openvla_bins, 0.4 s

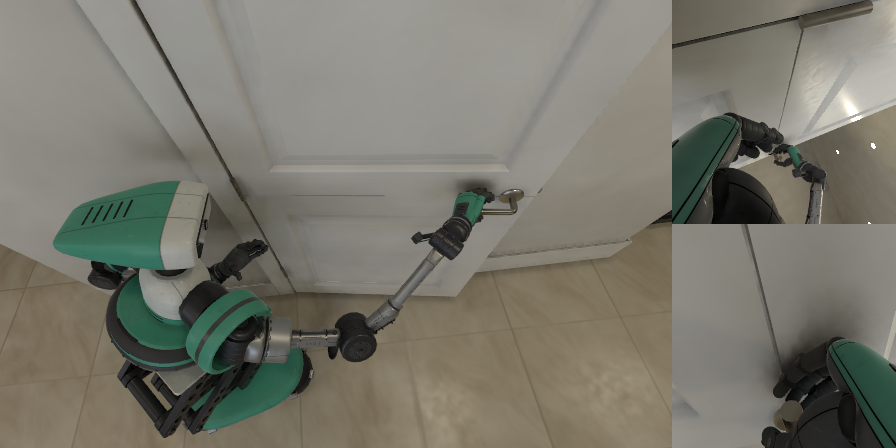R 400 -41 930, 77 8 64, 2 -99 10, 27, tips 15 26 124, 21 68 125, 4 68 125, -12 68 122, -28 70 109. L -262 109 1004, 69 9 -72, -44 84 -32, 96, tips 15 12 123, 21 -106 124, 4 -106 125, -13 -107 122, -28 -104 102. Camera 1738, -7 -50 -87

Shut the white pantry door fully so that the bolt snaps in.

128 101 143 126 148 115 72 128 128 128 128 128 128 128 128 128 128 128 128 128 128 128 128 128 128 128 128 128 255 128 128 128 128 128 128 128 128 128 128 128 128 128 128 128
